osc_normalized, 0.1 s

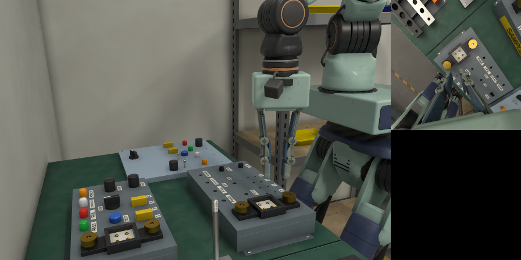R 377 198 98, 0 1 -100, 91 -42 0, 22. Base. Camera 713 704 348, -31 -91 -28, -94 33 -3

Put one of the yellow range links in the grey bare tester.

[0.031, -0.144, 0.013, 0.001, -0.001, 0.154, 0.70, 0.000, 0.000, 0.000]
